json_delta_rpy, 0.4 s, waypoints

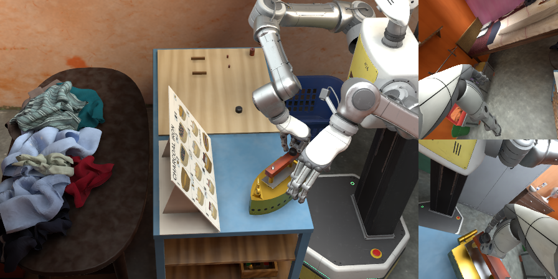R 385 229 176, 0 0 -100, -95 32 0, 15, tips 15 28 134, 19 72 135, 7 47 70, -11 44 62. L 460 603 467, 0 0 -100, -77 -64 0, 104, tips 9 10 133, 25 -112 135, 7 -113 135, -11 -113 131. Base. Camera 796 1433 1446, -8 -70 -71, -100 8 3

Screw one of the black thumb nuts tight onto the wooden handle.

{"right": {"position": {"x": 0.1, "y": 0.0, "z": 0.0}, "grip": 0.23, "thumb": {"thumb_x": -0.8, "thumb_y": -5.8, "thumb_z": -0.2}, "index": {"index_x": -3.3, "index_y": 6.8, "index_z": 0.2}, "middle": {"middle_x": 0.0, "middle_y": -0.3, "middle_z": 9.6}, "ring": {"ring_x": 0.0, "ring_y": -1.4, "ring_z": 7.6}}, "left": {"position": {"x": 0.0, "y": -0.1, "z": 0.0}}, "base": {"forward": 0.1, "left": 0.0, "turn_left": 0.0}}
